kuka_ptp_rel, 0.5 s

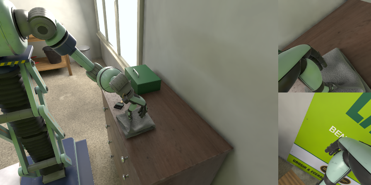R joints 125 7 -82 98 88 -98 90, 445 87 506, 0 0 -100, 100 0 0, 96, tips 15 -12 123, 21 106 124, 4 106 125, -13 107 122. L joints -13 31 25 117 7 -108 76, 321 543 56, 0 -15 -99, 5 -99 15, 43, tips 15 -18 125, 21 -76 125, 4 -76 125, -13 -76 121. Torso joints 486. Camera 861 319 609, -75 33 -57, 39 92 2

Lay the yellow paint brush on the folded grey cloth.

L: PTP_REL {A1 0.54, A2 0.21, A3 1.92, A4 -0.75, A5 2.69, A6 -0.36, A7 -1.74}
L: GRIP(43.5)
